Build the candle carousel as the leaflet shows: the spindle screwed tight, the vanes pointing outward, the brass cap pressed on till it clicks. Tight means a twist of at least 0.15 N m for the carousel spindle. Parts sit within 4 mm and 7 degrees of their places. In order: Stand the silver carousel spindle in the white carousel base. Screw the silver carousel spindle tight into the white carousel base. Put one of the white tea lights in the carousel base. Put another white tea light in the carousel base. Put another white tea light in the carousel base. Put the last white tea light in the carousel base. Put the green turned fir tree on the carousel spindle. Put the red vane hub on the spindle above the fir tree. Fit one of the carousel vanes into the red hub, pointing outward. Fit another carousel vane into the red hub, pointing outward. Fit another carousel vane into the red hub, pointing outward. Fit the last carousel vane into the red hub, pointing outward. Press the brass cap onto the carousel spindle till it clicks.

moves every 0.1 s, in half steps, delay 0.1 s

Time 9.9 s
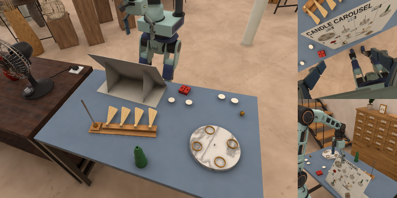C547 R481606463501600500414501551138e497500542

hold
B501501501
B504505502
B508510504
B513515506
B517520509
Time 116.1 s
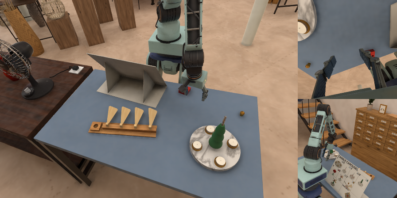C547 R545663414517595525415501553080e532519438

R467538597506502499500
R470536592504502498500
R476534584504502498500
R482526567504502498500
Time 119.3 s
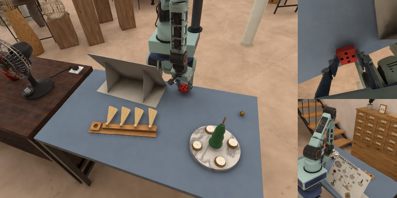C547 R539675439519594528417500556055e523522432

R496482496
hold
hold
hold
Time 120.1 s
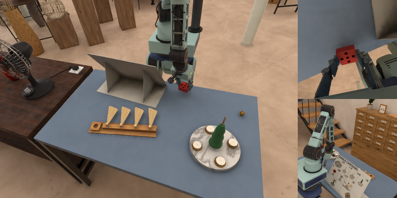C547 R540669432519594529417500556055e526519436

R518450429500504500500
R519446421
R517442419500504500500
R518438415
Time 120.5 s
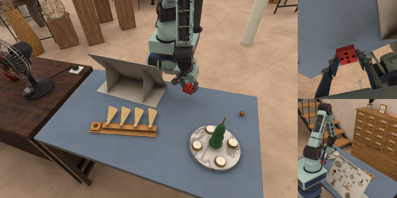C547 R543658417520594528418500558055e529516441

R520436415500504498500
R521440422500504498500
R523438420
R523436420500502500500
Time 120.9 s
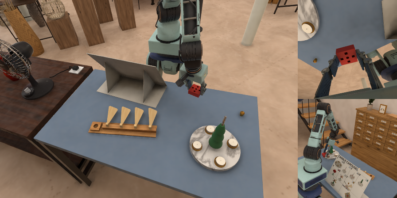C547 R548642397521594528420500560055e530515441

R523438420500504500500
R521440420
R519440419
R518440417498502500500
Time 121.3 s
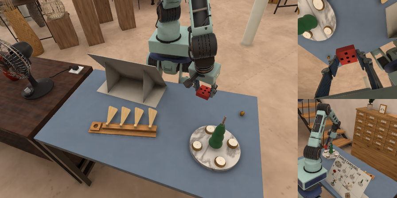C547 R552631382521594528421500561055e532519437

R520442415
R520450413500502498500
R520460407500504498500
R521470402
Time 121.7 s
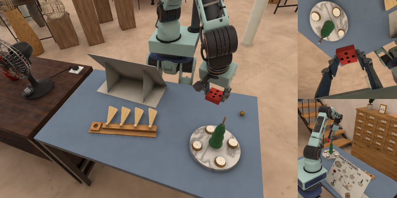C547 R557619363522594527422500562055e534528428

R520490409498506500500
R519508423498510500500
R510518453500510498500
R504518474500508498500
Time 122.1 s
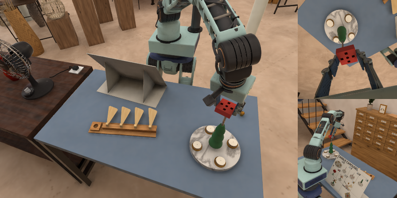C547 R560619347523594526426499567055e534545416

R503512490498506498500
R502504498
hold
hold
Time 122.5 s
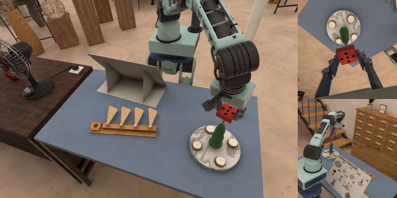C547 R561620346524594525427501569055e534546415

R500508500
R500512500
R500516500
R500516500
